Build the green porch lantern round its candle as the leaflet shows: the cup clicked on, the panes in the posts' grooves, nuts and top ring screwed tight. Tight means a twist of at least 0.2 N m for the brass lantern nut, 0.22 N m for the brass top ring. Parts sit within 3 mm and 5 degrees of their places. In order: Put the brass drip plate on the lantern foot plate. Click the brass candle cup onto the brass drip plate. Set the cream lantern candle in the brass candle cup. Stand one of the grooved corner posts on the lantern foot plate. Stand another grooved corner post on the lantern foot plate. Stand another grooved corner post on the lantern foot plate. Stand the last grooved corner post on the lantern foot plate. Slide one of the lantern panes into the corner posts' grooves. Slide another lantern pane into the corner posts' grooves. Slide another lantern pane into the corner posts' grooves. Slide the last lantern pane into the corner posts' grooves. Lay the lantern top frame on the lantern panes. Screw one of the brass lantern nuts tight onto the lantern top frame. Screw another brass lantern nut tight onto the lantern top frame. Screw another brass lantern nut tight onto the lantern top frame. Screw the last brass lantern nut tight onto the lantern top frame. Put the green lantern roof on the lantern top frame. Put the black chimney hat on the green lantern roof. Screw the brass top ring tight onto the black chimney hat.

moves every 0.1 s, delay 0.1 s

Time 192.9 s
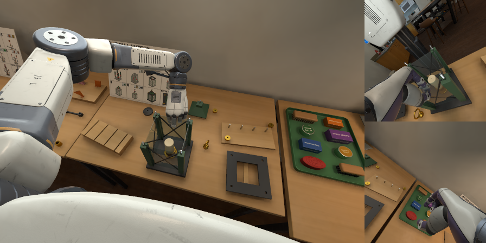C555 R620587296500600500526500597022t515521624i515573625m506543574r490540566l479540559e634549192 L490631339498600490507510599000t514463624i524450625m506447625r490457557l478458551e431555333 E514555

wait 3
Lt502492498
Lt501497499m500501499
Lt500501500i500499500m500499500
Lt500503500i500496501m500497500
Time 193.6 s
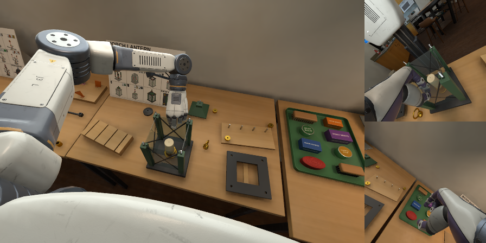C555 R620587296500600500526500597022t515521624i515573625m506543574r490540566l479540559e634549192 L490632339498600491507509599000t514464624i523451625m506447625r490457557l478458551e431556333 E514555

Lt500505500i501493502m500495500
Lt501513499i502480500m500486500r500500503l501502502
Lt501511500i500480499m500488500r500502506l501503503
Lt501505500i500487499r500501504l500502505
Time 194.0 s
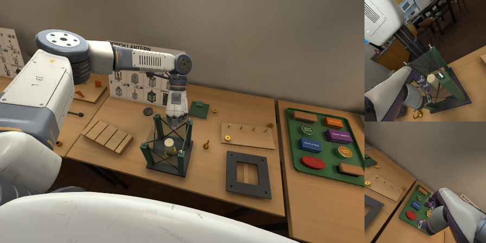C555 R620587296500600500526500597022t515521624i515573625m506543574r490540566l479540559e634549192 L490632339498600491507509599018t514472624i524440627m506438625r490457558l478460552e431556333 E514555

Lt500499500i499496499r500503504
Li500501500r500502503l500500503
Lt500499500r500501503
L501494500r500500502l501500502
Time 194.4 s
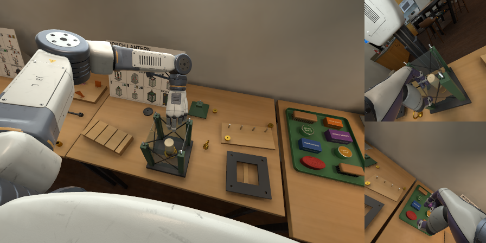C555 R620587296500600500526500597022t515521624i515573625m506543574r490540566l479540559e634549192 L490632339498600491507509599026t515474624i524433625m506433625r490460564l478461557e431556334 E514555

L501484500r500500502
L500466500r500500502l501500502e494482500
L500452498e493473499
L504451492l500500501
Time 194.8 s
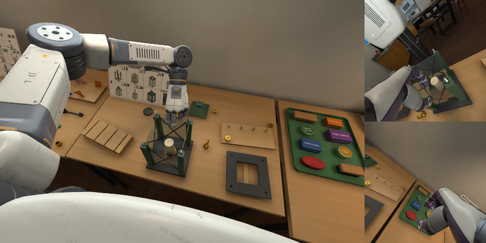C555 R620587296500600500526500597022t515521624i515573625m506543574r490540566l479540559e634548192 L490622339498600491507509599026t515474624i524433625m506433625r490460566l479461559e430552333 E514555

L508459485
L514474477
L518484471e504490500
L520490467e508492501
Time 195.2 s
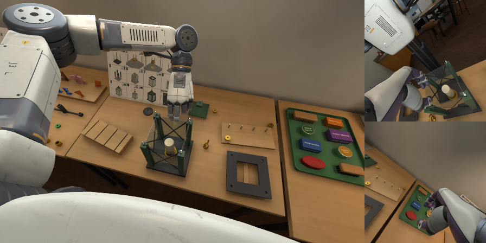C555 R620587296500600500526500597022t515521624i515573625m506543574r490540566l479540559e634549192 L495607330498600491507509599026t515474624i524433625m506433625r490460566l479461560e429543333 E514555

L520490467e509492501
L520490466e509494501
L518491469e510495501
L511494480
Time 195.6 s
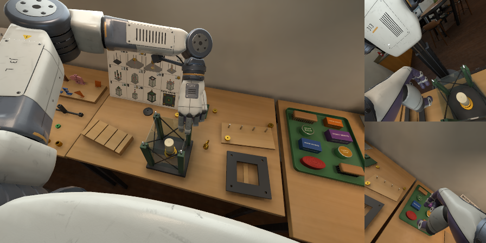C555 R620587296500600500526500597022t515521624i515573625m506543574r490540566l479540559e634549192 L503603316498600491507509599026t515474624i524433625m506433625r490460566l479461560e433540333 E514555

L504498493
hold
hold
hold
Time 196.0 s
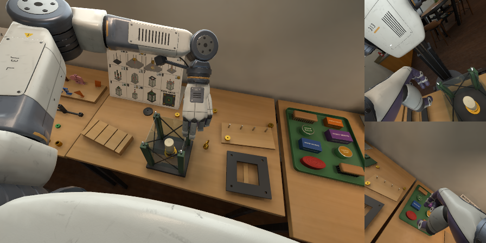C555 R620587296500600500526500597022t515521624i515573625m506543574r490540566l479540559e634549192 L504602314498600491507509599026t515474624i524433625m506433625r490460566l479461560e433539333 E514555

L510509499500492500500t500512500i500488500m500488500
L519518497501485500500t500520500i500480500m500480500
L523523496501481500500
L523523496502481500500e504507501
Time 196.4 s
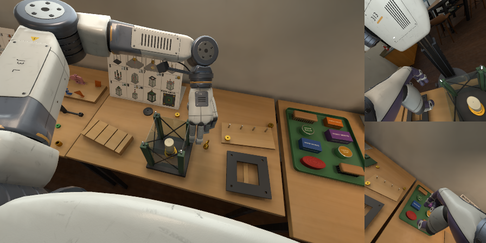C555 R620587296500600500526500597022t515521624i515573625m506543574r490540566l479540559e634549192 L509607314499600491493509599054t515488625i524418626m506418626r490460566l479461560e434542334 E514555

L522524496502481500500e504506501
L521524496502482499500e504507501
L521524496501481499500
L521525496501481500500
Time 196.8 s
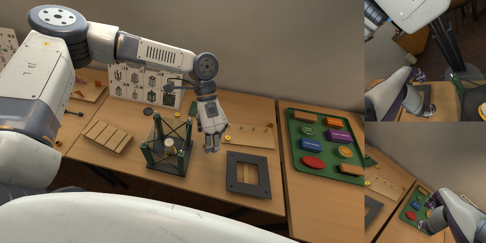C555 R620587296500600500526500597022t515521624i515573625m506543574r490540566l479540559e634549192 L519617312501600494467506594066t515494624i524413625m506413625r490460566l479461560e437545334 E514555

L522525497501481500500
L521525497502481500500
L521525496502481500500e511505501
L521525495501481500500e513503501
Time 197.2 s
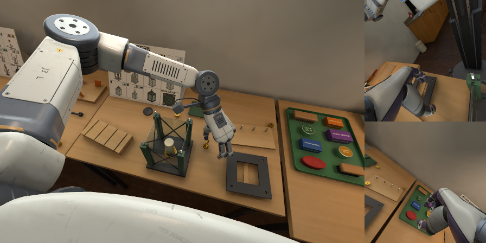C555 R620587296500600500526500597022t515521624i515573625m506543574r490540566l479540559e634549192 L528627311502600496442504582066t515494624i524413625m506413625r490460566l479461560e440549335 E514555

L521524495501482500500e517502501
L521525495501482500500e520499500
L521524495502481500500e523499500
L521524494502481501500e526495499
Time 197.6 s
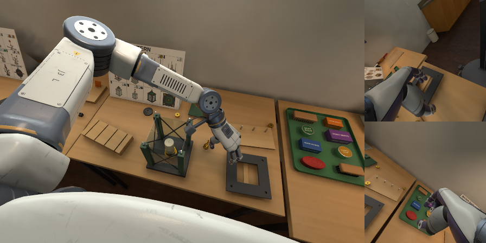C555 R620587296500600500526500597022t515521624i515573625m506543574r490540566l479540559e634549192 L536638309502600497423503564066t515494624i524413625m506413625r490460566l479461560e447551335 E514555

Re500502500 L521524493501481501500e538488496
L521525492501481500500e551476491
L520526492501481501500
L519524492501482501500
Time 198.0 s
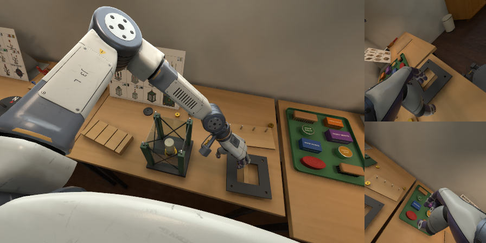C555 R620587296500600500526500597022t515521624i515573625m506543574r490540566l479540559e634549192 L546649305500600499407501537066t515494624i524413625m506413625r490460566l479461560e470543331 E514555

L514522495501485500500e553486478
L508521498501488500500e528504488
L503519500501491501500e512514496
L501511500e504509499
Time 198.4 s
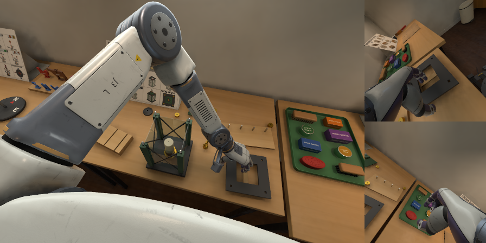C555 R620587296500600500526500597022t515521624i515573625m506543574r490540566l479540559e634549192 L550658304500600499402500521066t515494624i524413625m506413625r490460566l479461560e483541326 E514555

hold
hold
hold
L501504499
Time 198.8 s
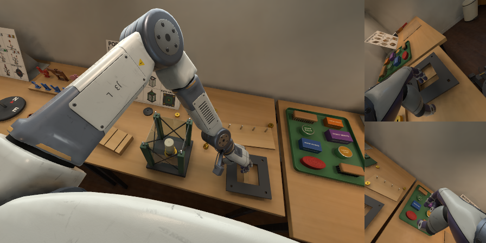C555 R620587296500600500526500597022t515521624i515573625m506543574r490540566l479540559e634549192 L550659304499600500402500519066t515494624i524413625m506413625r490460566l479461560e484543325 E514555

L502509499
L502515499
L501517500e498519502
L500514500e496518503
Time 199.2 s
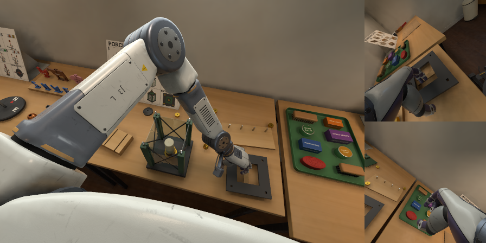C555 R620587296500600500526500597022t515521624i515573625m506543574r490540566l479540559e634549192 L551664303499600500402499519066t515494624i524413625m506413625r490460566l479461560e485548325 E514555

L500509500e496511502
L500504500
hold
hold
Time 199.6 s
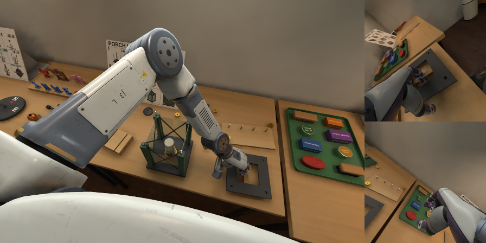C555 R620587296500600500526500597022t515521624i515573625m506543574r490540566l479540559e634549192 L551667303500600500402500519066t515494624i524413625m506413625r490460566l479461560e484551326 E514555

Lt500487500i500512500m500512500
hold
Lt500488500i500512500m500512500
Lt500490500i500510500m500510500
Lt500492500i500505500m500505500
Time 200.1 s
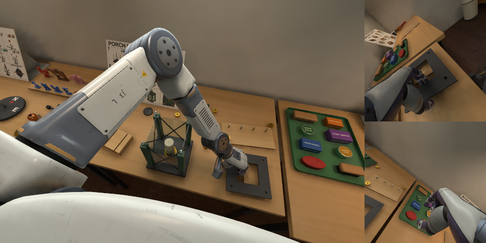C555 R620587296500600500526500597022t515521624i515573625m506543574r490540566l479540559e634549192 L551667303500600500402500519043t515482624i524425625m506424625r490460566l479461560e484551326 E514555

Lt501497499i500502499m500502499
Lt502484496i499508498m500507497r500500498l500499498
Lt503472492i498514497m499514495r500500497l501500497
Lt503468490i498516496m499516494l501500497
Lt503467489i498518495m499518494r500500497l501499497
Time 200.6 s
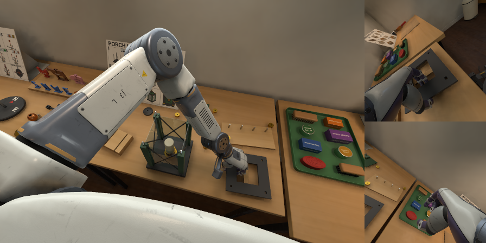C555 R620587296500600500526500597022t515521624i515573625m506543574r490540566l479540559e634549192 L551667303499600500402500519037t515479624i524428625m506427625r490460565l479461558e484551326 E514555

L500497500i498518495r500500497l501499497
L500493500r500500497
L500486500r500500497l500500498
L500480500
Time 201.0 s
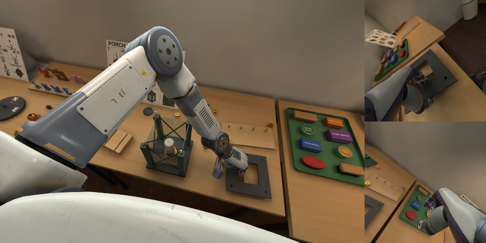C555 R620587296500600500526500597022t515521624i515573625m506543574r490540566l479540559e634549192 L551666303499600500402499519036t515479624i523428625m506428625r490460561l479460555e484550326 E514555

L500481500t503469490i499517496m500516494r500499497l500500498
Lt502470491i499516496m500516495l500499498
L500497500t502471491m500515495
Lt502472492r500499499
